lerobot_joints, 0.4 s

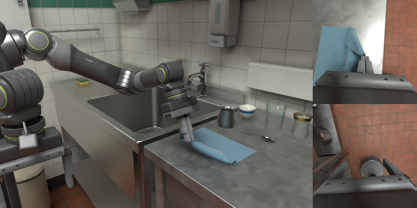R joints 65 -23 54 -3 -115 32, 592 94 992, 0 0 -100, 0 -100 0, 110. L joints 20 58 88 56 -84 4, 562 528 961, 41 0 -91, 0 -100 0, 2. Torso joints 734. Camera 1058 48 1307, -77 55 -32, 59 80 -3
{"right_j1.pos": 65.5, "right_j2.pos": -22.6, "right_j3.pos": 53.5, "right_j4.pos": -2.8, "right_j5.pos": -115.3, "right_j6.pos": 32.0, "right_grip.pos": 100, "left_j1.pos": 20.3, "left_j2.pos": 57.8, "left_j3.pos": 88.4, "left_j4.pos": 56.3, "left_j5.pos": -84.4, "left_j6.pos": 3.7, "left_grip.pos": 2, "t1.pos": 733.9}

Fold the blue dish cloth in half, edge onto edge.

{"right_j1.pos": 65.5, "right_j2.pos": -22.6, "right_j3.pos": 53.5, "right_j4.pos": -2.8, "right_j5.pos": -115.3, "right_j6.pos": 32.0, "right_grip.pos": 100, "left_j1.pos": 18.9, "left_j2.pos": 52.5, "left_j3.pos": 90.9, "left_j4.pos": 50.9, "left_j5.pos": -84.4, "left_j6.pos": 5.3, "left_grip.pos": 3, "t1.pos": 734.0}
